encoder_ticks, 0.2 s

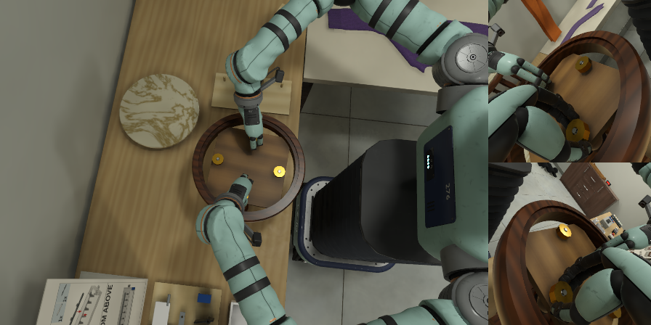R joints 81 57 -73 93 140 -73 -38, 476 -103 986, 0 1 -100, -21 98 1, 21, tips 11 22 104, 21 56 106, 6 56 105. L joints 85 48 -75 87 139 -72 -36, 490 51 985, 0 1 -100, 22 97 1, 27, tips 14 -18 105, 20 -58 105, 5 -58 105. Torso joints 265. Base. Camera 484 191 1841, 1 -25 -97, -99 -11 2
2968,2692,1222,3108,3646,1221,1616,21,11,22,104,21,56,106,6,56,105,3016,2590,1192,3033,3632,1234,1638,27,14,-18,105,20,-58,105,5,-58,105,265,0,0,2048

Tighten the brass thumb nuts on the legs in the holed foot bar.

2967,2693,1222,3109,3645,1222,1616,7,14,31,102,19,50,105,6,53,104,3054,2659,1119,3168,3418,1452,1937,35,14,-14,105,20,-63,105,5,-63,105,265,0,0,2048
